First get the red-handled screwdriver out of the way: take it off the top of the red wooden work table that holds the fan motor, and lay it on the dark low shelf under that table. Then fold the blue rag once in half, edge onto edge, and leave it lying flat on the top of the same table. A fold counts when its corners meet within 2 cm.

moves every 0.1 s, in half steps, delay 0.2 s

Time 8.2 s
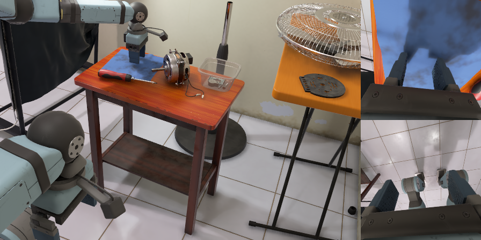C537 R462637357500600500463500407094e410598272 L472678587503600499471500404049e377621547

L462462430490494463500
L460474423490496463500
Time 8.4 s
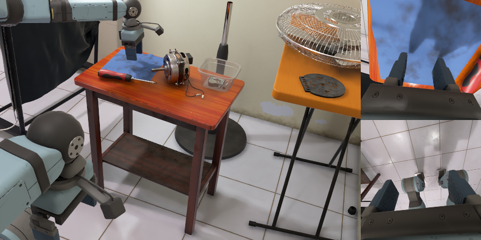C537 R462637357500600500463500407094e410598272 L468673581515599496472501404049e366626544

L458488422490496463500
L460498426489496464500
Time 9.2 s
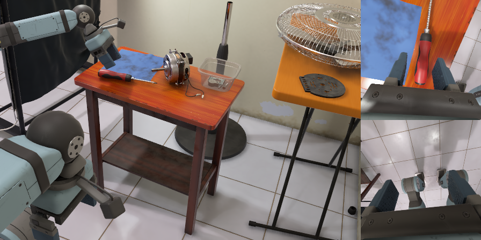C537 R462637357500600500463500407094e410598272 L454669554556582488479500402049e338642518

hold
L500502500
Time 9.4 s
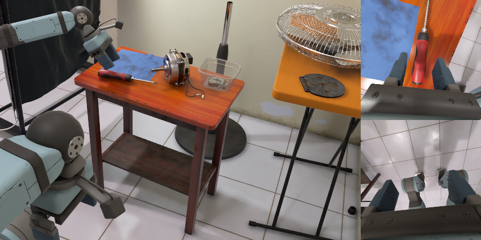C537 R462637357500600500463500407094e410598272 L454668554556582488478500402049e338642518

L501514498
L500526497
L498536499500498500500
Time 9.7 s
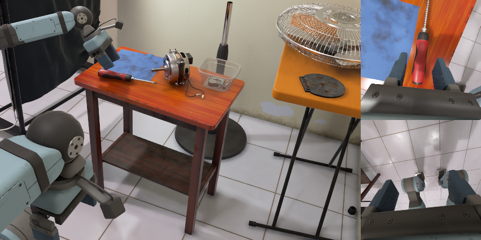C537 R462637357500600500463500407094e410598272 L454670554556582488478500402049e338643518

L498542499
L498536499
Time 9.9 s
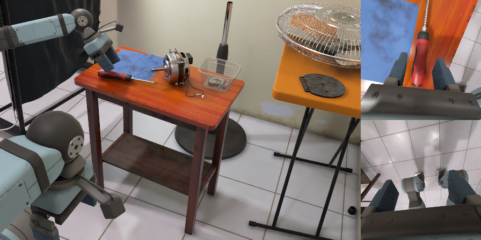C537 R462637357500600500463500407094e410598272 L454672554556582488479500402049e338644516

L498526499
L500514500
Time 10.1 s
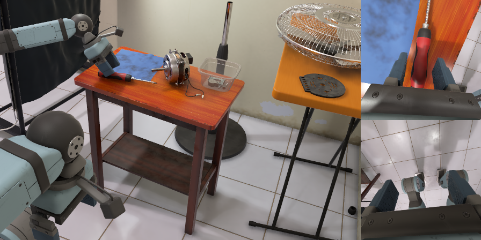C537 R462637357500600500463500407094e410598272 L453678554556582488479500402049e338645515

hold
hold
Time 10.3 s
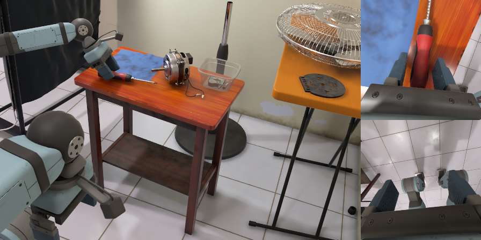C537 R462637357500600500463500407094e410598272 L453680554556582488479500402049e338645515

L500498500500500500460
L500500500500500500460
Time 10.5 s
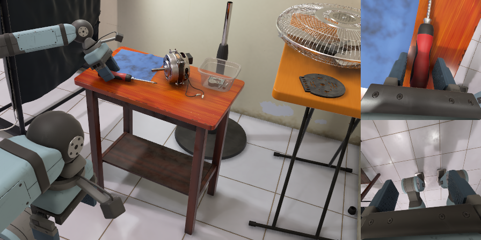C537 R462637357500600500463500407094e410598272 L453680554556582488479500402049e338645515

L500500500500500500460
hold
L500500500500500500468
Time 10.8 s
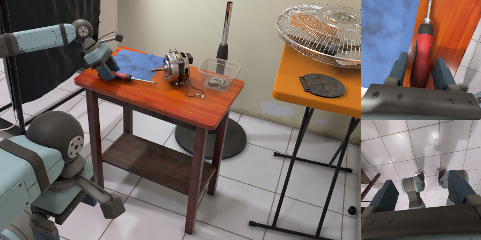C537 R462637357500600500463500407094e410598272 L453680554556582488479500402032e338645515

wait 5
L496482489
L489466477
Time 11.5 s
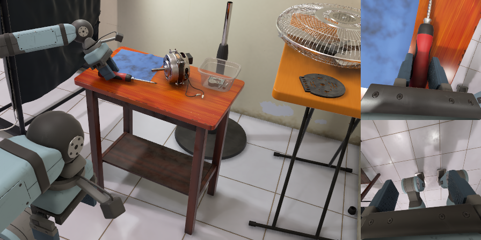C537 R462637357500600500463500407094e410598272 L453680554556582488479500402031e338645515

L485464454
L481472431
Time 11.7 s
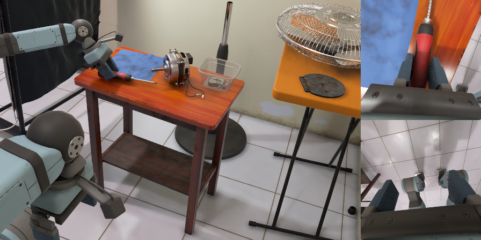C537 R462637357500600500463500407094e410598272 L452676551556582488479500402031e336644514

L481486414500498500500
L481498404
